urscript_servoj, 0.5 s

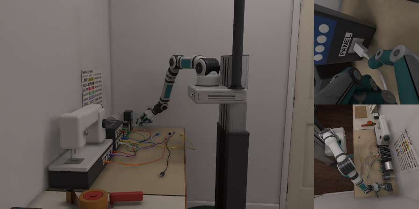R joints 65 78 74 -84 -41 -113, 500 -551 57, 77 -10 -63, -48 57 -67, 29, tips 0 26 111, 16 -5 137, -15 -18 76, -10 15 137, -27 -8 146. Torso joints 814. Base. Camera 384 1657 561, -1 -99 -15, -100 1 0
servoj([1.1307, 1.3634, 1.2862, -1.4595, -0.7156, -1.9718])
rq_move(208)
set_thumb([0.000, 0.026, 0.111])
set_index([0.016, -0.005, 0.137])
set_middle([-0.015, -0.018, 0.076])
set_ring([-0.010, 0.015, 0.137])
set_little([-0.027, -0.008, 0.146])
set_torso([0.814])
set_base([0.000, 0.000, 0.0000])

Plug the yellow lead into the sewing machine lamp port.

servoj([1.0897, 1.1421, 1.7680, -0.7571, -0.6746, -2.3943])
rq_move(201)
set_thumb([0.000, 0.028, 0.107])
set_index([0.019, -0.006, 0.139])
set_middle([-0.015, -0.018, 0.078])
set_ring([-0.013, 0.018, 0.138])
set_little([-0.027, -0.007, 0.146])
set_base([0.000, 0.000, 0.0001])
